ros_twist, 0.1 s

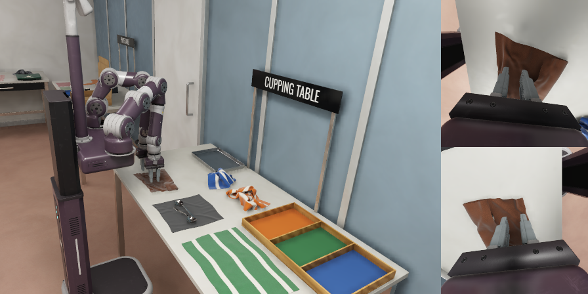R 278 -35 60, 0 0 -100, -99 14 0, 26. L 287 117 61, 0 0 -100, 100 -3 0, 26. Base. Camera -324 -1560 885, 52 78 -36, 84 -53 6

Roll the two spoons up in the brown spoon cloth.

right_twist: {linear: {x: -0.016, y: 0.011, z: -0.009}, angular: {x: 0.00, y: 0.00, z: 0.27}}
right_gripper: {position: 0.029}
left_twist: {linear: {x: -0.047, y: 0.018, z: -0.014}, angular: {x: 0.00, y: -0.01, z: 0.14}}
left_gripper: {position: 0.029}
cmd_vel: {linear: {x: 0.000, y: 0.000}, angular: {z: 0.00}}
